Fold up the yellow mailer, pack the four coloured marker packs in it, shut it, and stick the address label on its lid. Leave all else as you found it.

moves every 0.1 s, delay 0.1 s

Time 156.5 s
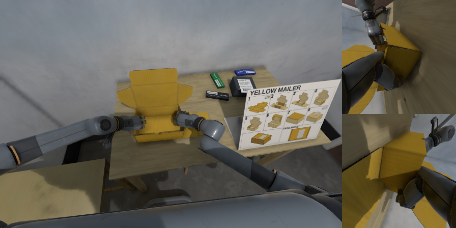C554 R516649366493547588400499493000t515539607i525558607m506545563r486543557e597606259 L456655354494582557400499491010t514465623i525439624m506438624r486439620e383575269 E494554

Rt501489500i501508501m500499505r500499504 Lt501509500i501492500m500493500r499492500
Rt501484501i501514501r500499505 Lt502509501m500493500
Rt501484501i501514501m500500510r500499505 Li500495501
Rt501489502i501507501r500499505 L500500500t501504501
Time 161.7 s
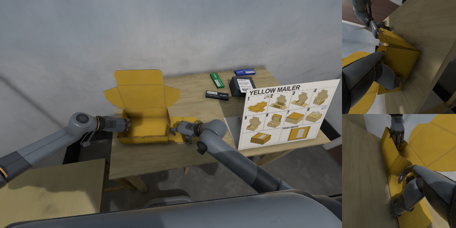C554 R511660338487599509418484555033t517512610i527580612m506544575r487540567e592610252 L440655352505582558400500508003t516465623i524445625m506446624r487447621e381580257 E494554

R540494513500501501500
R538492523500503501500
R532491531500504500500
R528493533500504499500
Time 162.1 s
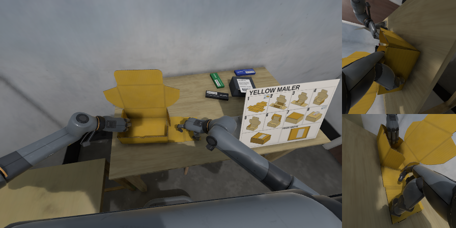C554 R526658345486599510420483557033t517512610i527580612m506544575r487540567e601603255 L439655352505582557400500508003t517465623i524445625m506446624r487448621e381580257 E494554

R526501530500504500500
R523509524499504500500
R513508514
hold
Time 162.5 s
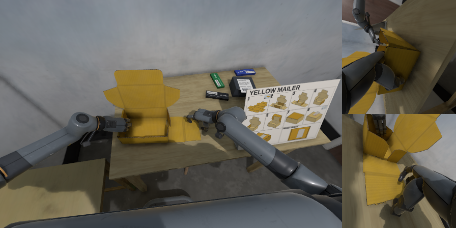C554 R536658355487599510423484562033t517512610i527580612m506544575r487540567e603601260 L440655352505582557400500508003t517465623i524445625m506446624r487448621e381580257 E494554

R500501500
hold
hold
R499505501
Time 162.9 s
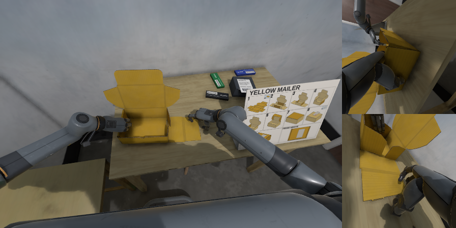C554 R537659356487599510423484562033t517512610i527580612m506544575r487540567e603601260 L440655352505582557400500508003t517465623i524445625m506446624r487448621e381580257 E494554

R498509501
R496510501
R494507501
R492506500
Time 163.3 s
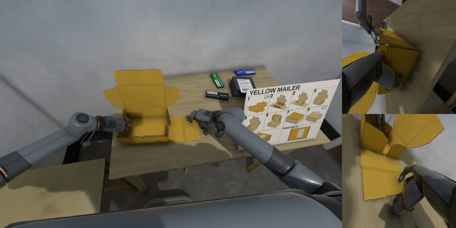C554 R536662357487599510423484562033t517513610i527580612m506544575r487540567e601602261 L440655352505582558400500508003t517465623i524445625m506446624r487448621e381581257 E494554

R491506499
R491505499
R491505500
R494503500t502499502
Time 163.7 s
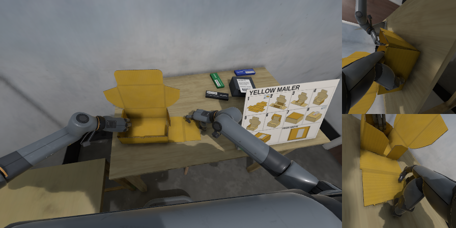C554 R534662357488599510423485562033t516513609i527580612m506544575r487540567e600603262 L440655352505582558400500508003t517465623i524445625m506446624r487448621e381581258 E494554

R495501499
R496499499 Li498523488m500507497
R496496499t504501501
R496492499
